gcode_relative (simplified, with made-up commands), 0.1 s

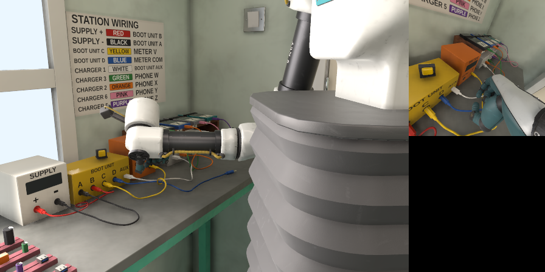R 365 -452 59, 22 -19 -96, -36 -93 10, 4, tips 18 33 106, 18 61 108, 6 43 74, -10 40 66, -21 40 59. Base. Camera 245 434 361, -5 -97 -23, -100 5 0

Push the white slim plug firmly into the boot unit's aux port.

G91 G1 X5.3 Y-5.3 Z-2.9 A0.0 B0.0 C-2.9 S1.0
M100 (thumb) 0.0 -2.7 1.8
M100 (index) -0.8 2.7 1.8
M100 (middle) 0.0 1.0 2.0
M100 (ring) 0.0 0.0 1.0
M100 (little) 0.0 -1.0 1.0
